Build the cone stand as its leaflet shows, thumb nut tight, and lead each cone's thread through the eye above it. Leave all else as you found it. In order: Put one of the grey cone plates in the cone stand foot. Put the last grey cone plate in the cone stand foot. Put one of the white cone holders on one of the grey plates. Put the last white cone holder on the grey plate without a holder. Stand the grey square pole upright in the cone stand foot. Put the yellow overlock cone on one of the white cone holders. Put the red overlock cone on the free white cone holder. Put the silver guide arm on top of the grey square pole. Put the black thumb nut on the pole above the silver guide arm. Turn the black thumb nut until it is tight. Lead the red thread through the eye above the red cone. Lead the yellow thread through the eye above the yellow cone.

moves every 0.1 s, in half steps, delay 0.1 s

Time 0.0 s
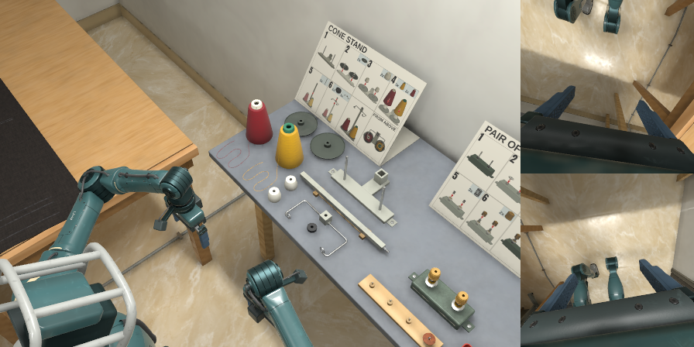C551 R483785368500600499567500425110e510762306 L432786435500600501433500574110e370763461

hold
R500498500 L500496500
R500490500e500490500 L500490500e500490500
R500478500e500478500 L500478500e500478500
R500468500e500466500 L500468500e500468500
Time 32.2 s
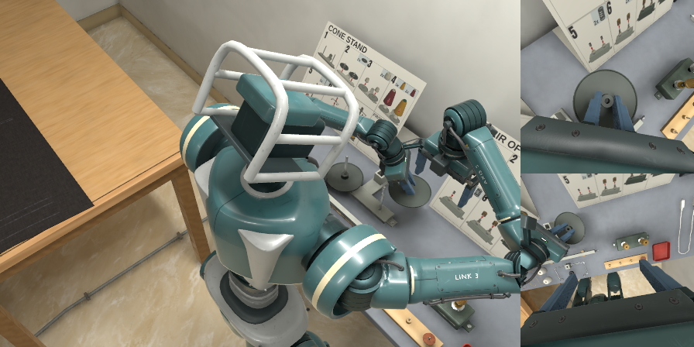C551 R583730419500600499560500420110e604707355 L584783459545588487471500404020e496738507

hold
hold
L500526500
L500554500
L500574500
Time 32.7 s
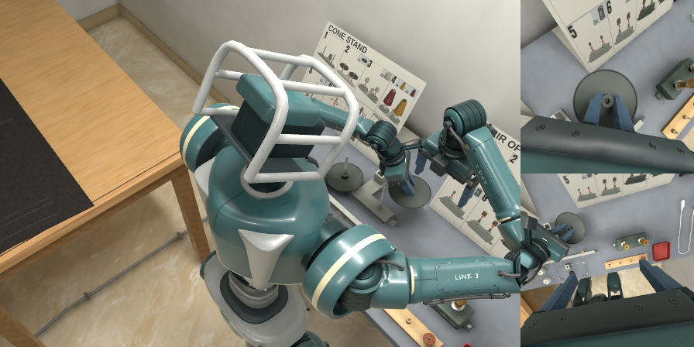C551 R583730419500600499560500420110e604707355 L584785459545588487471500404020e496739507

L500580500
L502578499
L502570499
L500554500500498500500
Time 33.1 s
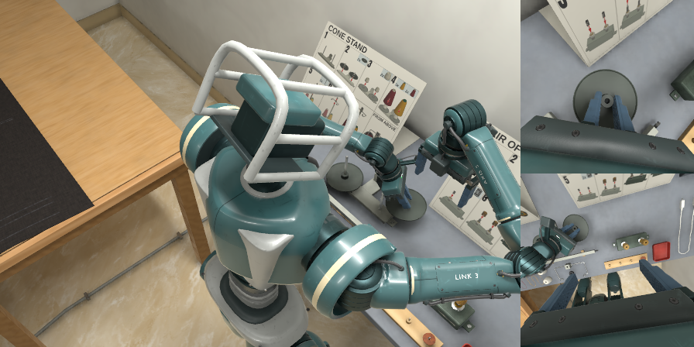C551 R583730419500600499560500420110e604707355 L584801459545588487471500404020e495746504

L502562499
L503560498
L504504502500500500500
hold
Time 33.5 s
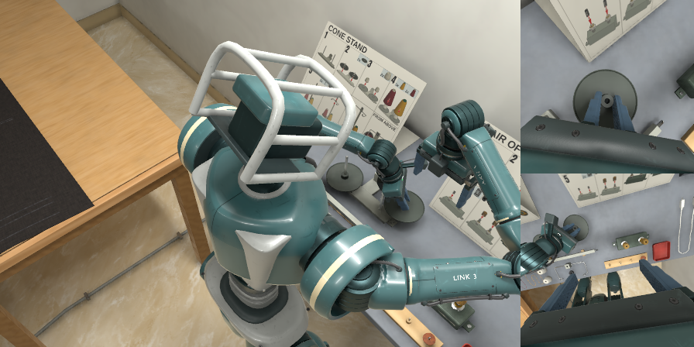C551 R582730419500600500560499420110e604707355 L583802460540591489471501404020e497746502

hold
hold
hold
L502504499
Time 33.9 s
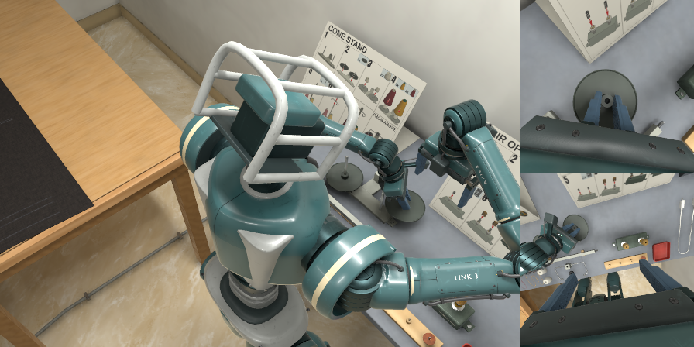C551 R583730419500600499560500420110e604707355 L583802460540591489471501404020e497746503

L500502500
L500500500
L500496500
L499480498497500499500
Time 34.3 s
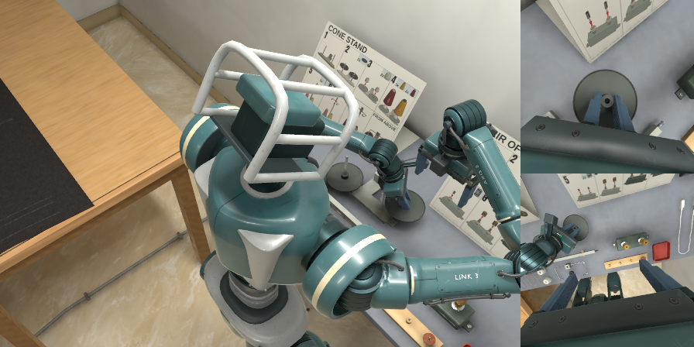C551 R583730419500600499560500420110e604707355 L583802460540591489471501404020e497746503

L500458496
L500442496
L498436497499500498500
L499426498
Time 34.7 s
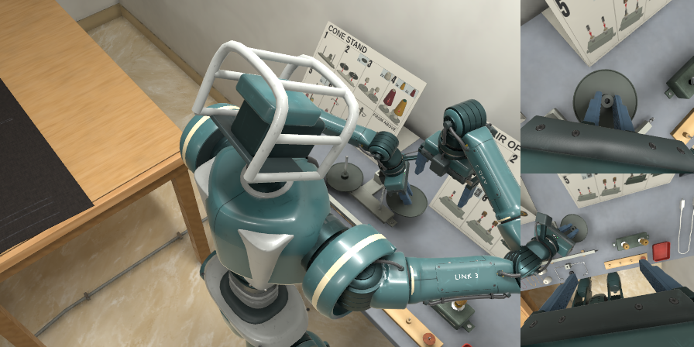C551 R583730419500600499560500420110e604707355 L583793459541591488471500404020e497743504

L496422500
L481436507
L462464514
L447488517
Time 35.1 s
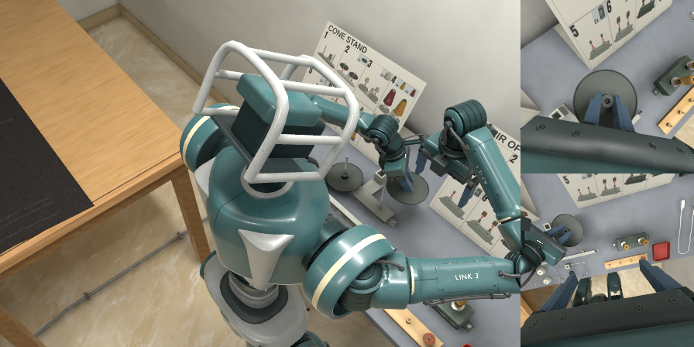C551 R583730419500600499560500420110e604707355 L581779460541590487472500404020e497737507

L441500519
L445506517
L454506513
L472504507
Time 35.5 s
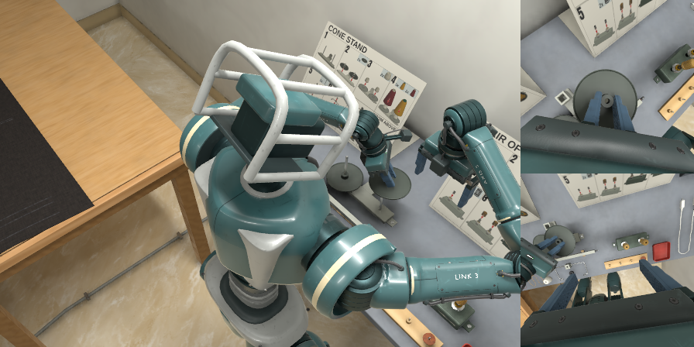C551 R583730419500600499560500420110e604707355 L569778464541590487472499404020e487737513

hold
L500500500
hold
hold
